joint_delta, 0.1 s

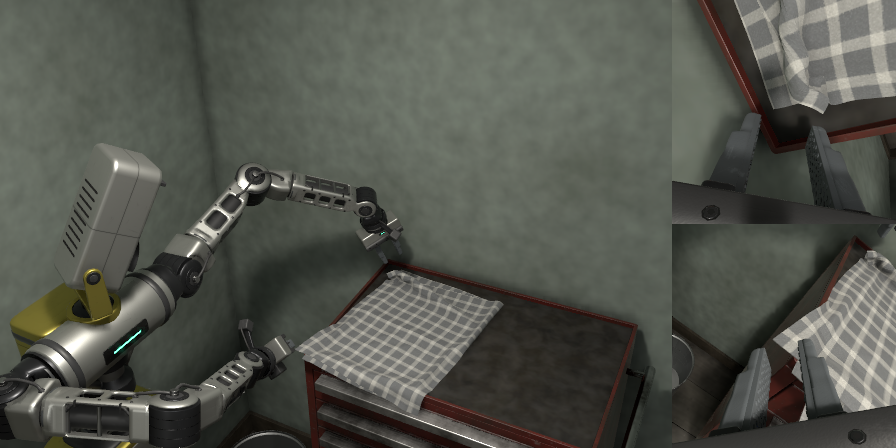R joints 91 -17 -114 90 -155 6 -155, 244 323 1019, -15 88 -45, 65 43 63, 23. L joints 4 109 -36 67 106 -51 -67, 308 756 1044, 16 37 -92, -60 -70 -39, 36. Torso joints 481. Camera 1049 -747 2138, -44 74 -51, 87 49 -5

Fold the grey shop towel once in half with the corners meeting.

R481509508497529493528500 L491495516490502482513500
